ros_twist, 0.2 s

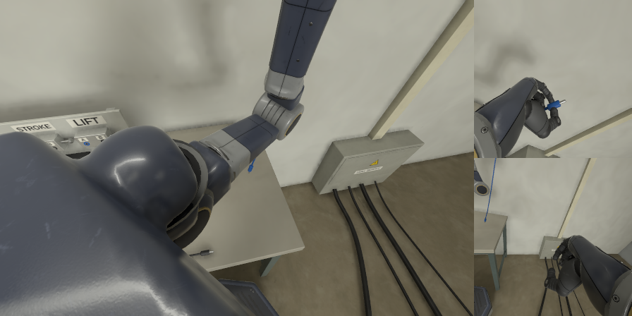R 381 -474 1271, 1 45 -90, 82 51 26, 10, tips 17 29 106, 18 64 108, 6 44 74, -10 40 66, -21 39 59. L 536 293 1539, 99 -11 -9, -11 -99 0, 2, tips 19 -34 106, 19 -58 108, 7 -46 62, -10 -43 56, -22 -43 50. Base. Head 50 50. Camera 83 57 1516, 41 49 -77, 77 -64 0

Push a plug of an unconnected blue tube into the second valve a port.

right_twist: {linear: {x: 0.000, y: 0.000, z: 0.000}, angular: {x: 0.00, y: 0.00, z: 0.00}}
right_gripper: {position: 0.009}
right_thumb: {thumb_x: 0.000, thumb_y: 0.000, thumb_z: 0.000}
right_index: {index_x: 0.000, index_y: 0.000, index_z: 0.000}
right_middle: {middle_x: 0.000, middle_y: 0.000, middle_z: 0.000}
right_ring: {ring_x: 0.000, ring_y: 0.000, ring_z: 0.000}
right_little: {little_x: 0.000, little_y: 0.000, little_z: 0.000}
left_twist: {linear: {x: 0.000, y: 0.000, z: 0.000}, angular: {x: 0.00, y: 0.00, z: 0.00}}
left_gripper: {position: 0.000}
left_thumb: {thumb_x: 0.000, thumb_y: 0.000, thumb_z: 0.000}
left_index: {index_x: 0.000, index_y: 0.000, index_z: 0.000}
left_middle: {middle_x: 0.000, middle_y: 0.000, middle_z: 0.000}
left_ring: {ring_x: 0.000, ring_y: 0.000, ring_z: 0.000}
left_little: {little_x: 0.000, little_y: 0.000, little_z: 0.000}
cmd_vel: {linear: {x: 0.000, y: 0.000}, angular: {z: 0.00}}
head: {pan: 0.00, tilt: 0.00}
